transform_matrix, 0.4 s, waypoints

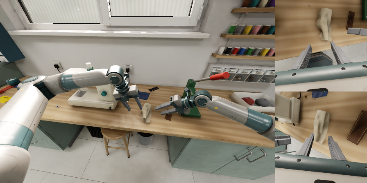R 589 -89 94, 22 69 -69, 0 -70 -71, 48. L 552 74 141, 15 -30 -94, 0 -95 31, 67. Base. Camera 142 10 588, 79 9 -61, 11 -99 0
right matrix: 0.975 0.001 0.220 0.589 -0.155 -0.705 0.692 -0.089 0.156 -0.709 -0.687 0.094; gripper: 0.048
left matrix: 0.989 0.004 0.146 0.552 0.048 -0.952 -0.302 0.074 0.138 0.305 -0.942 0.141; gripper: 0.067
base: 0.000 0.000 0.000

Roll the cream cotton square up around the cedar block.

right matrix: 0.975 0.001 0.221 0.589 -0.156 -0.704 0.693 -0.090 0.156 -0.710 -0.686 0.094
left matrix: 0.981 -0.003 0.195 0.554 0.053 -0.958 -0.281 0.070 0.187 0.286 -0.940 0.135; gripper: 0.064
